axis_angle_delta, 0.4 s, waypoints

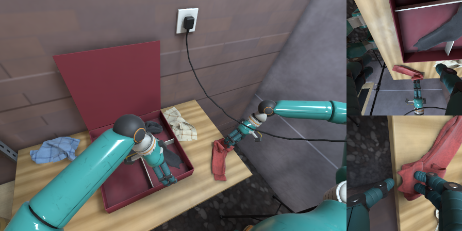R 473 -215 758, -1 47 -88, -3 88 47, 33, tips 0 -26 146, 12 24 146, -12 24 146. L 440 154 915, -8 -40 -91, 99 -17 -1, 109, tips 0 64 146, 12 -63 147, -12 -63 146. Base. Camera 224 278 1447, 56 -34 -75, -43 -90 8

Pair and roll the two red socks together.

right position: 0.1 0.1 0.6; rotation: 0.96 0.04 0.26 10.3; gripper: 3.3; thumb: 0.0 0.0 0.0; index: 0.0 0.0 0.0; middle: 0.0 0.0 0.0
left position: 0.0 0.0 0.0; gripper: 11.0; thumb: 0.0 0.0 0.0; index: 0.0 0.0 0.0; middle: 0.0 -0.1 0.1
base: 0.0 0.0 0.0
